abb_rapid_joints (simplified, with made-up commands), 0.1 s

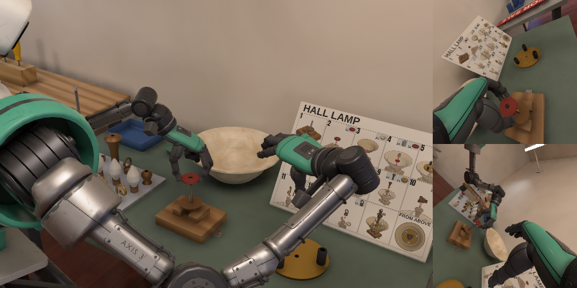R joints 29 49 10 86 113 -93 -82, 494 -338 992, 34 47 -81, 0 87 50, 96, tips 15 -12 123, 21 106 124, 4 106 125, -13 107 122, -28 104 102. L joints 46 12 -47 102 33 -80 13, 492 -68 865, -3 -4 -100, -74 68 0, 39, tips 16 -19 124, 24 -73 126, 6 -72 125, -10 -43 56, -22 -42 51. Torso joints 230. Base. Camera -200 -813 1504, 64 61 -47, 69 -72 1
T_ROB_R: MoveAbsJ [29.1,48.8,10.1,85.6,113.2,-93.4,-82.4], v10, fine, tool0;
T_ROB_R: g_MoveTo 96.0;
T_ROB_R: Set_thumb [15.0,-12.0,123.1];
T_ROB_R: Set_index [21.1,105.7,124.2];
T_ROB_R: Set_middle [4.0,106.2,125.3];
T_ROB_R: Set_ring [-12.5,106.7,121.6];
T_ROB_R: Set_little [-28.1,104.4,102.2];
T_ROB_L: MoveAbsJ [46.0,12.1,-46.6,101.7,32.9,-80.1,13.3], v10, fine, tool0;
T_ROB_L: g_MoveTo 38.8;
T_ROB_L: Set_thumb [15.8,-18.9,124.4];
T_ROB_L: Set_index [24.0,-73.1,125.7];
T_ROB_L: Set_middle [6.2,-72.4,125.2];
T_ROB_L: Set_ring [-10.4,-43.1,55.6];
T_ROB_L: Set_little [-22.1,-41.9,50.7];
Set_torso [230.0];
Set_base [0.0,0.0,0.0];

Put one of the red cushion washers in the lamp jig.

T_ROB_R: Set_index [21.1,105.6,124.3];
T_ROB_R: Set_middle [3.9,106.2,125.3];
T_ROB_R: Set_ring [-12.6,106.7,121.6];
T_ROB_L: MoveAbsJ [45.8,12.2,-46.6,101.6,32.8,-79.7,13.2], v20, fine, tool0;
T_ROB_L: g_MoveTo 23.9;
T_ROB_L: Set_thumb [16.9,-33.8,121.4];
T_ROB_L: Set_index [22.8,-64.9,124.3];
T_ROB_L: Set_middle [6.0,-65.1,123.1];
T_ROB_L: Set_ring [-10.7,-43.4,55.5];
T_ROB_L: Set_little [-21.6,-41.9,50.6];
Set_base [0.1,0.0,0.0];
